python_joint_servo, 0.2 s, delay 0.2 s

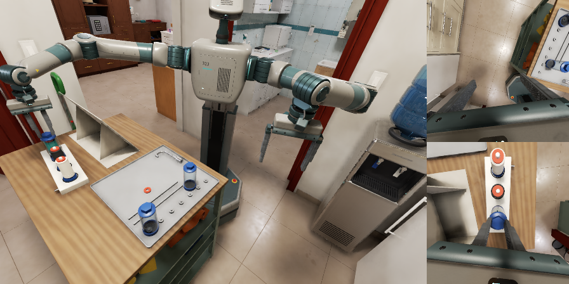R joints 107 69 -118 70 -80 81 128, 588 -665 179, 0 0 -100, 78 -63 0, 36. L joints 94 55 -78 103 -85 104 -131, 587 345 298, 0 0 -100, 0 -100 0, 128. Torso joints 755. Base. Camera 1125 201 727, -79 -15 -60, -24 97 8
right.servo_j([1.867, 1.198, -2.058, 1.223, -1.395, 1.407, 2.238])
right.gripper.move(0.036)
left.servo_j([1.633, 0.953, -1.363, 1.791, -1.478, 1.814, -2.287])
left.gripper.move(0.128)
torso.move(0.755)
base.move(0.000, 0.000, 0.000)

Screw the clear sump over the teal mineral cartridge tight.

right.servo_j([1.867, 1.198, -2.057, 1.222, -1.394, 1.409, 2.237])
right.gripper.move(0.050)
left.servo_j([1.633, 0.952, -1.363, 1.791, -1.478, 1.814, -2.288])
